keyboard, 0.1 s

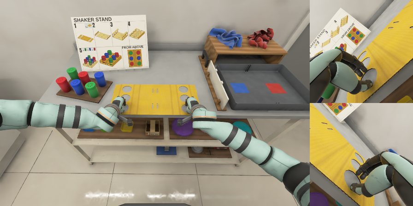R 159 530 427, 1 93 38, 2 -38 93, 19, tips 12 24 104, 18 55 105, 3 56 105. L -153 531 430, 1 93 38, -2 38 -93, 18, tips 13 -24 104, 18 -55 105, 3 -55 105. Base. Head 0 42. Camera 1368, 0 76 65, 100 0 0

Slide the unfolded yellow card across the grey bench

R> s6 z5 thumb 0 -1 0 L> s6 z6
